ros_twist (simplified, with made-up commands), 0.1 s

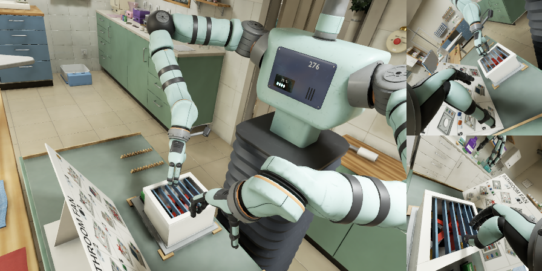R 412 -93 1001, 5 9 -99, 77 63 10, 21, tips 12 23 104, 17 56 105, 4 57 105. L 506 152 1106, 0 0 -100, -9 100 0, 81, tips 13 10 103, 18 -89 104, 3 -90 105. Base. Camera 797 367 1512, -62 -60 -51, -75 65 14

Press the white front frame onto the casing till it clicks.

right_twist: {linear: {x: 0.010, y: 0.033, z: 0.002}, angular: {x: -0.05, y: 0.05, z: -0.67}}
right_gripper: {position: 0.021}
right_thumb: {thumb_x: 0.000, thumb_y: 0.000, thumb_z: 0.000}
right_index: {index_x: 0.000, index_y: 0.000, index_z: 0.000}
right_middle: {middle_x: 0.000, middle_y: 0.000, middle_z: 0.000}
left_twist: {linear: {x: 0.000, y: 0.000, z: 0.000}, angular: {x: 0.00, y: 0.00, z: 0.00}}
left_gripper: {position: 0.081}
left_thumb: {thumb_x: 0.000, thumb_y: 0.000, thumb_z: 0.000}
left_index: {index_x: 0.000, index_y: 0.000, index_z: 0.000}
left_middle: {middle_x: 0.000, middle_y: 0.000, middle_z: 0.000}
cmd_vel: {linear: {x: 0.000, y: 0.000}, angular: {z: 0.00}}
